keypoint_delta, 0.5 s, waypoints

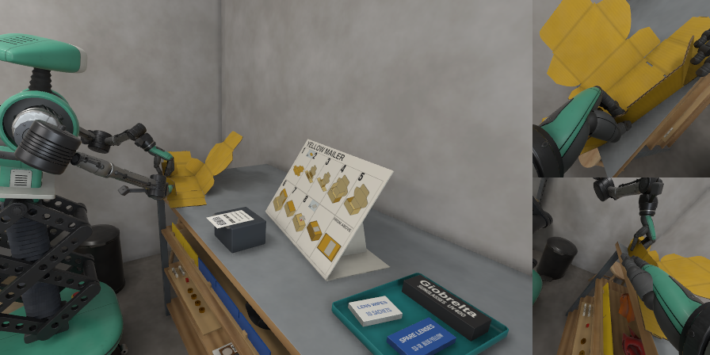R -390 456 1056, -11 92 37, -25 -39 89, 30, tips 55 104 74, 27 144 97, 4 154 102, -18 144 97, -40 123 85. L -436 407 1299, 0 100 0, -97 0 -26, 0, tips 20 -35 123, 20 -47 124, 5 -46 121, -12 -45 120, -27 -49 109. Base. Camera 1224, 1 29 96, 100 -4 0

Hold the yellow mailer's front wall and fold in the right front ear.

R514499503499499501501503493t501500500i500500500m500500500r500501499l499500499 L500509501499500501499500501t500466482i498518490m500504498r501502499l500500500 B500500500
